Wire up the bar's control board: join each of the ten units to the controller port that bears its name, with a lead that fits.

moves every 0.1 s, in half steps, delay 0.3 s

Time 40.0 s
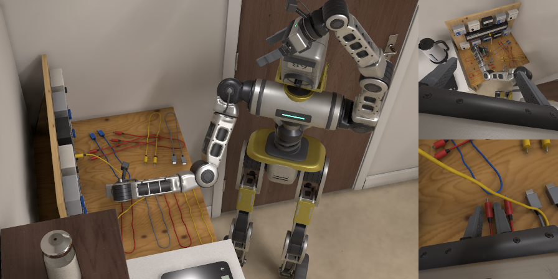C546 R436910581487572568598501518012e511872568 L546730554427567514529512595110e629751560

R504490476500494498500
R506480456500488500500
R510472437502480502500
R508466432502468502500
R505466446502452500500
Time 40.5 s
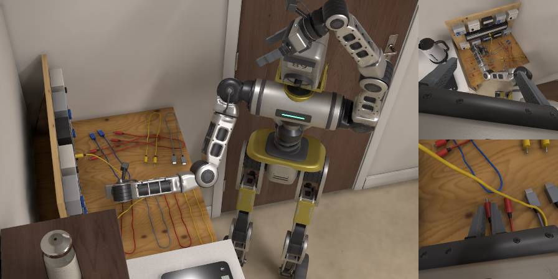C546 R436909578485572568598500521011e512871566 L546730554427567514529512595110e629751560

R499470468502442500500
R495478488502438500500
R490484497502436502500
R488488501500438502500
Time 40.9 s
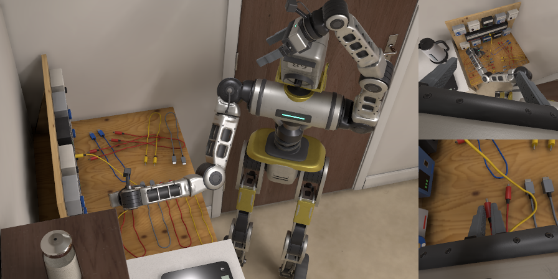C546 R438902565466571561588500548011e521872565 L546730554427567514529512595110e628751560

R488488499500438500500
R488488497500438500500
R486490495502438500500
R483492492502438500500
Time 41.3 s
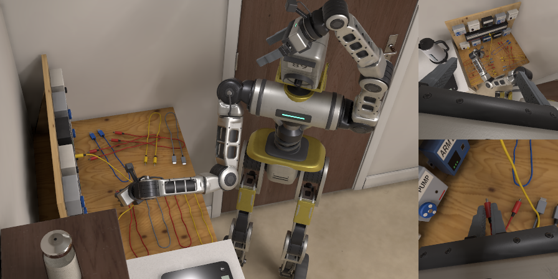C546 R436898564442571540557501582011e532880573 L546730554427567514529512595110e628751560

R473496487500436498500
R459502484500436498500
R448508481500444498500
R438514480500458498500
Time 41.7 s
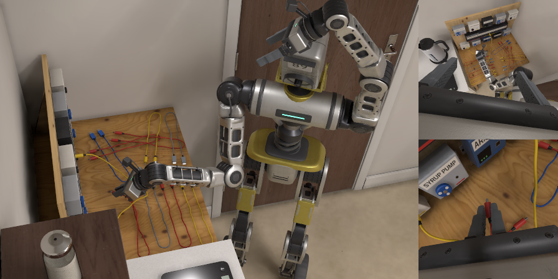C546 R433896563430571510515500599011e533885582 L546730554427567514529512595110e629751560

R441516483500472500500
R457514486500484500500
R477508492498492500500
hold
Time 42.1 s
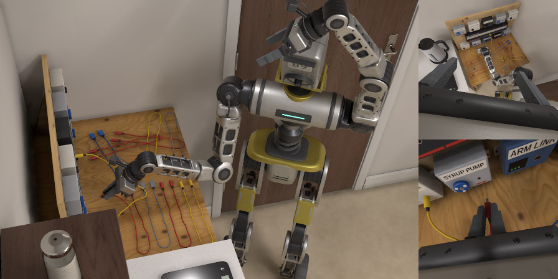C546 R423898559431572487481500598011e523887587 L546730554427567514529512595110e629751560

hold
hold
R482504494502500498500
R467506491
